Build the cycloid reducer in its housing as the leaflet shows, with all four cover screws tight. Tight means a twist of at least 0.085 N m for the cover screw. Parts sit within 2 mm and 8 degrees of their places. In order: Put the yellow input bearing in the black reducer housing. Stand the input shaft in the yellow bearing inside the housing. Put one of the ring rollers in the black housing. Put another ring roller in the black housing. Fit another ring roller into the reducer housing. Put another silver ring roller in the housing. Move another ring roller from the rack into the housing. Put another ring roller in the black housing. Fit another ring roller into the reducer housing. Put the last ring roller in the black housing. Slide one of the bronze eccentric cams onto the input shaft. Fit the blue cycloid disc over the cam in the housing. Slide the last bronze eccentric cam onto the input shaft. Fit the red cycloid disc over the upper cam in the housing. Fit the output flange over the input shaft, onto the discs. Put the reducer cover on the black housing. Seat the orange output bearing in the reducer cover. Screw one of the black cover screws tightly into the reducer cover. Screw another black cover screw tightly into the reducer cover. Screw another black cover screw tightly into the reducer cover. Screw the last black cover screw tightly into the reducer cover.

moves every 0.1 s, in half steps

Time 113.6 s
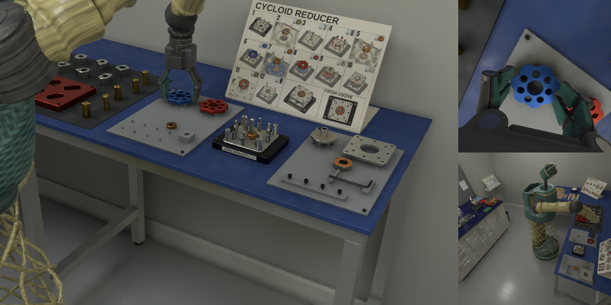C530 R471675633500600500598500480081e501537549

R500500500500500498490
R500500500500500498490
hold
hold
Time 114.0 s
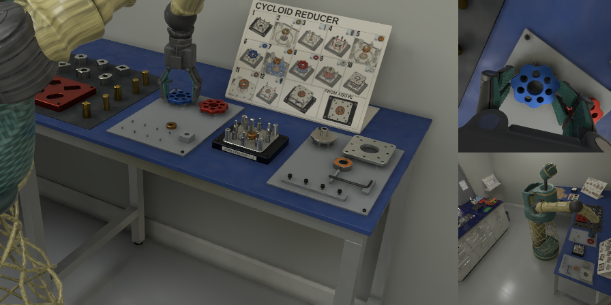C530 R471675633500600499598499480081e501537549

hold
hold
R498484500
R498466500e505484485
R498454500
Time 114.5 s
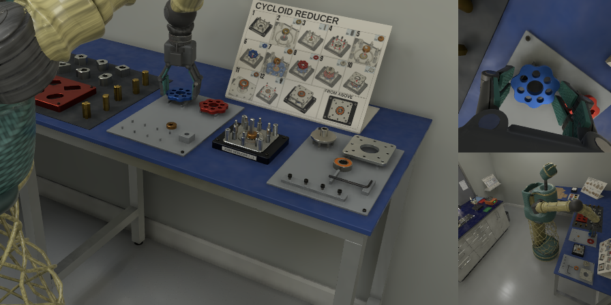C530 R471672633501600500598499480081e501535547

R500456500
R500472502
R499492502
hold
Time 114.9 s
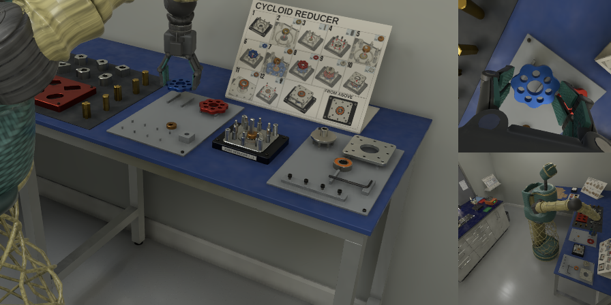C530 R471666633501600500598499480081e501532545

hold
R514494480500504500500
R532490460500508500500
R546488442502508501500e534480445
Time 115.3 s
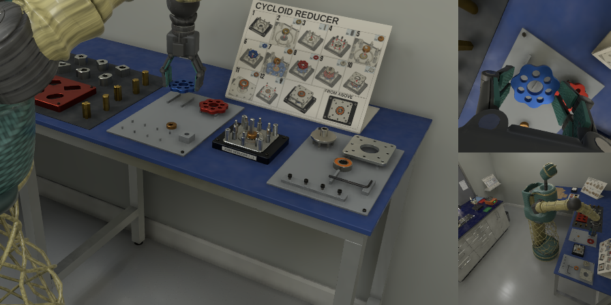C530 R473665631501600499598499478081e502530542

R556486432500508502500e540480435
R559488427498510500500e538478432
R557488429498510500500e532476433
R559488427500510498500e531478429
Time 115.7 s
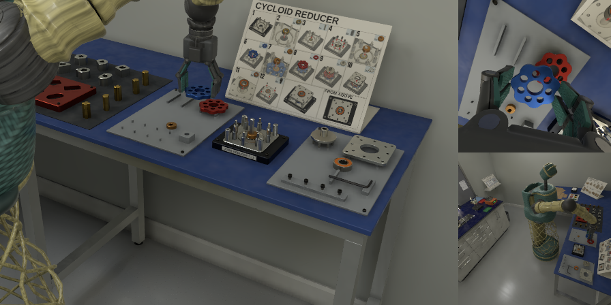C530 R487663614500600500596500470081e511525527

R561486428500510498500
R565486425498510500500
R561484426498508500500e527484424
R557486427498508500500e527486422
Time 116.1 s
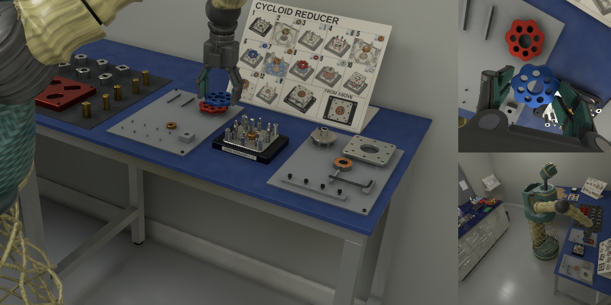C530 R501660598500600500593500464081e517521510

R557486429500510500500e522488425
R558488431500510500500e520490426
R558488433498510499500e518494428
R551494439498508499500
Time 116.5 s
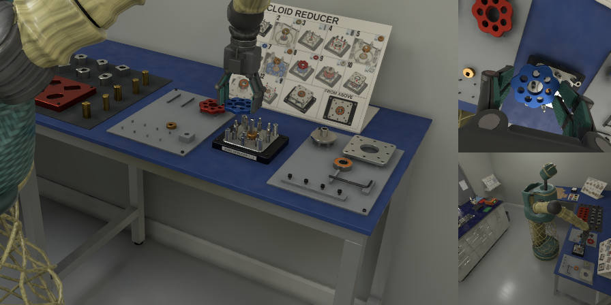C530 R514657582500600500590500457081e522519493

R542502449500508500500
R529518465500508500500
R516534480498506499500
R508544492e510520516
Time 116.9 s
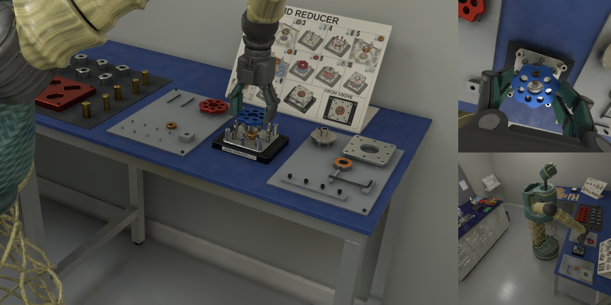C530 R521661574500600500588500452081e524520488

R500540500
R498524500
hold
hold
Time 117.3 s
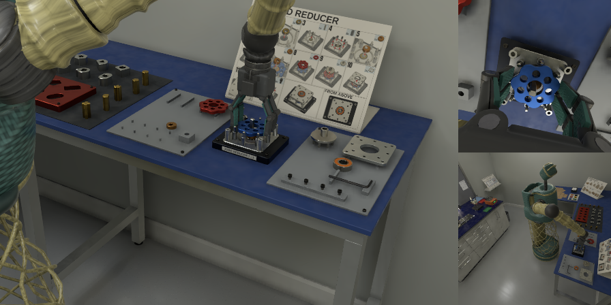C530 R521667573500600499588500452081e526523490

hold
hold
hold
R500500498
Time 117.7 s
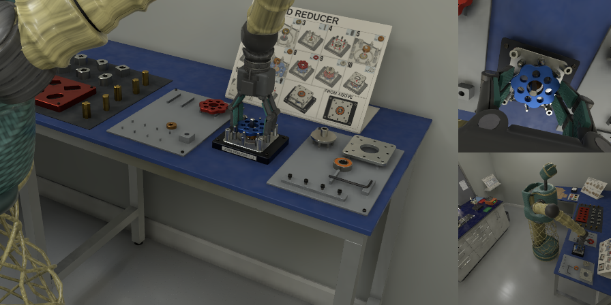C530 R521667574500600499588499452081e526523490

R499502496
R501506498
R501508498
R500506500
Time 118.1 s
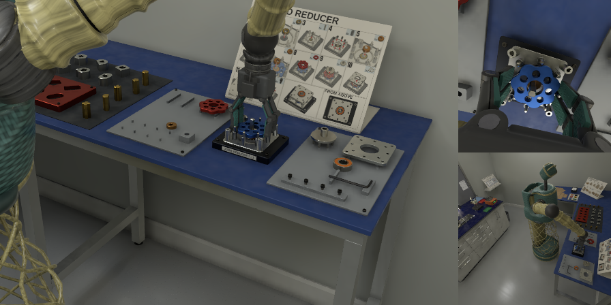C530 R521668573500600499588499452081e526523491

hold
hold
hold
R498502500500500500514
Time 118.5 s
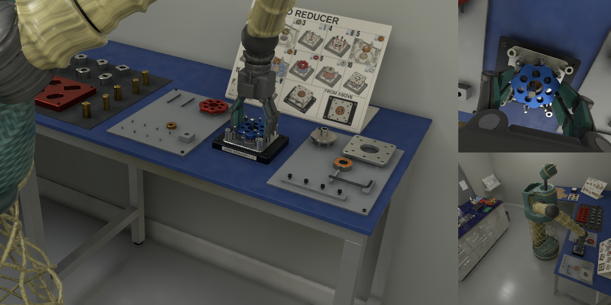C530 R521668573500600500588500452081e526524490

R498502500500500500507
hold
R500500500
hold
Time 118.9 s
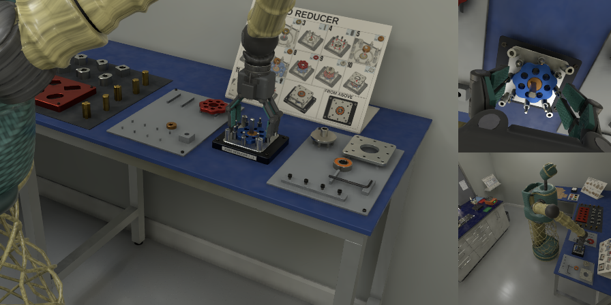C530 R521669573500600500588500452095e526524491

hold
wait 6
R498498500
hold
hold
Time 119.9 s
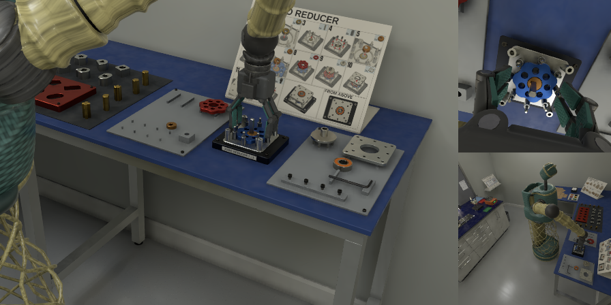C530 R521668573500600500588500452088e526523490

hold
R500474500
R498450500500500500460
R490442502500500500460e489474472
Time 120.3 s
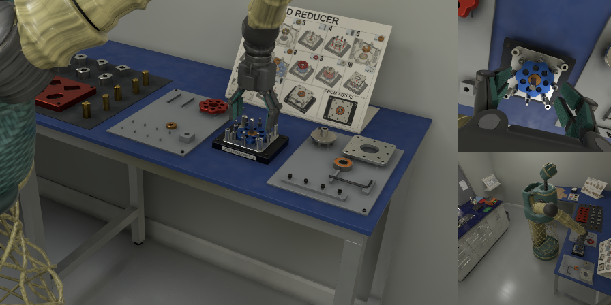C530 R521663573500600500588500452088e525520488

R481452505500500500460e490478482
R458470516500500500464e485478508
R436488523e480478536
R417504532e474482557
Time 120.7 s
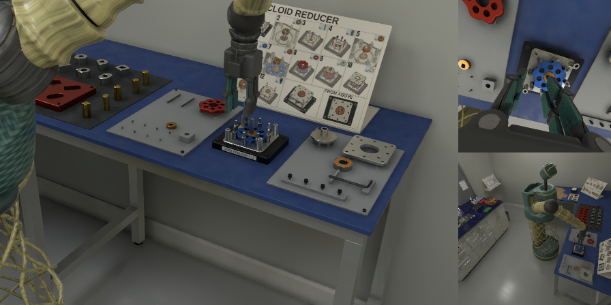C530 R510656577500600500588500452039e521515489

R406512536e470486573
R402520537e468490581
R405524534e466494582
R407528532e462498583
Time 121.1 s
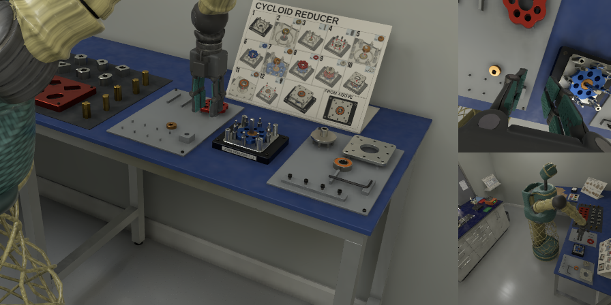C530 R489661584501600500588499452039e514513507

R406530530e458500584
R411532531e458504584
R423532530e460508575
R441534522500498502500
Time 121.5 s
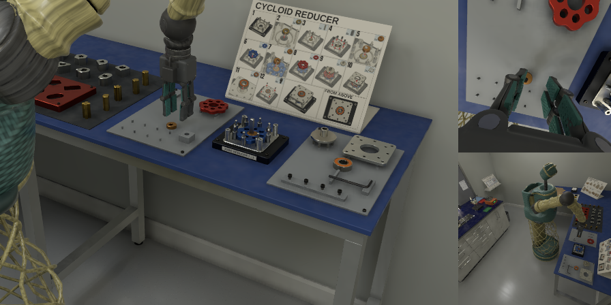C530 R471668591501600499588499452039e504513525

R463530511
R484516504
hold
hold
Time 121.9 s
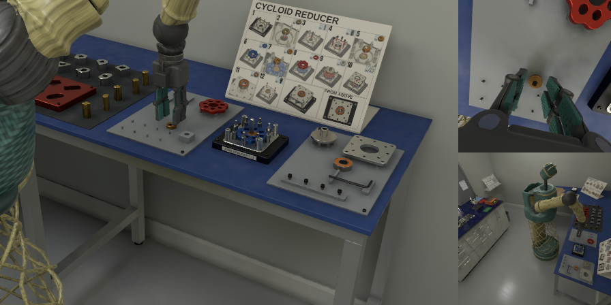C530 R468671591500600500588500453039e501515531

R500500500
R500502500
R502512500
R502522500500502500500
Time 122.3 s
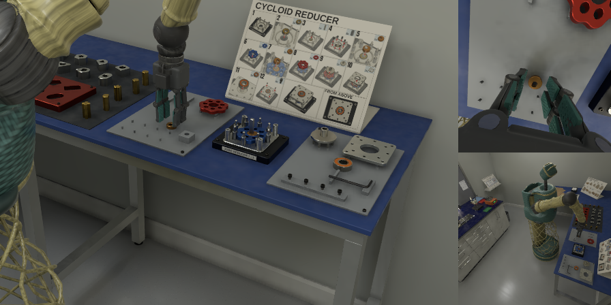C530 R468673591500600500588500452039e501516532

R502522501
R500516502
R500508500
R500504498e501502504
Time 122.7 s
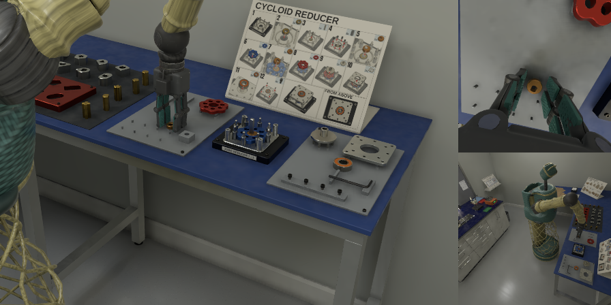C530 R468677591500600500588500452039e500518535

Re500502502
hold
hold
R500500500500500500462
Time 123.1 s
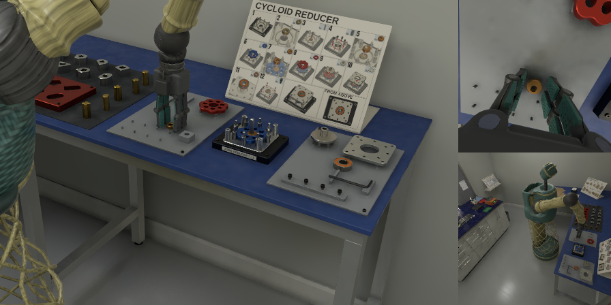C530 R468677591500600500588500452038e501518535

hold
hold
hold
hold
hold
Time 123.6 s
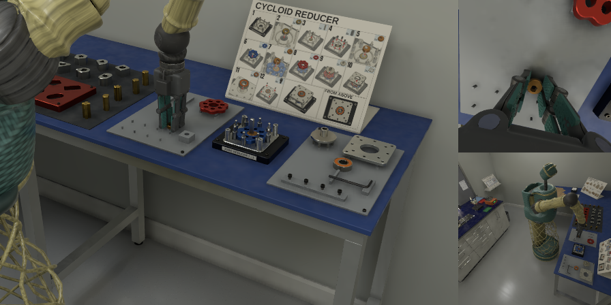C530 R468677591500600500588500452025e501518535

R498478500e501488487
R498458500e502476473
R498444499e502470465
R498448499e504474464
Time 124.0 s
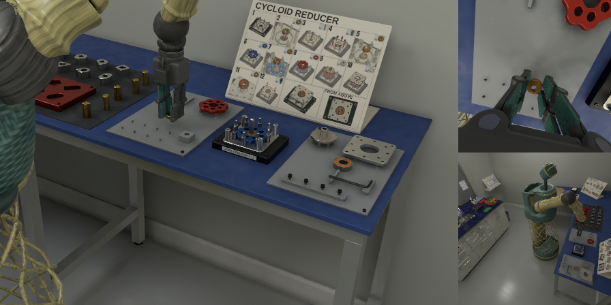C530 R468669591500600500588500452025e501514530

R500466500e505484476
R498490500500500500500e504496491
hold
hold
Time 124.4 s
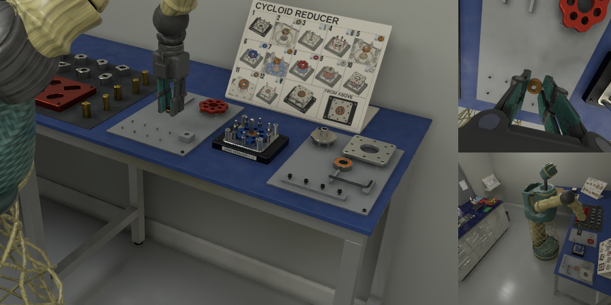C530 R468665591500600500588500452025e501512527

R519494494500488500500
R539492489500472500500
R556490483500454500500e554522440
R565488479500440500500e561528428
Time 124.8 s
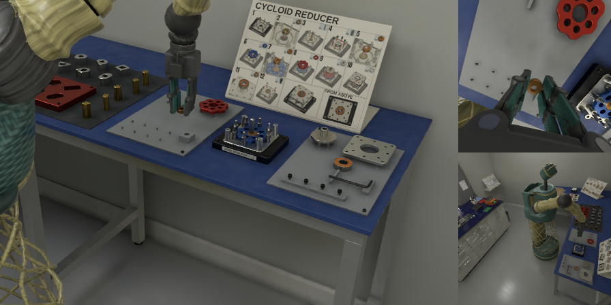C530 R477663588500600500597500476025e509514519

R568486474500434500500e560528420
R572486473500432498500e555528417
R572486475500434498500e547528421
R574484475500434500500e544526422
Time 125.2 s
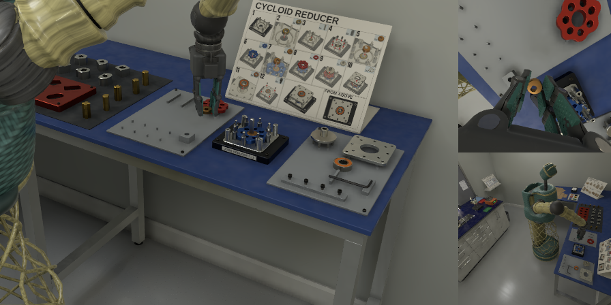C530 R493660583500600500596500527025e521521501

R570484475500434500500e538526425
R568484476500432498500e533526429
R568484476500432498500e527528432
R568484476500434500500e524526435
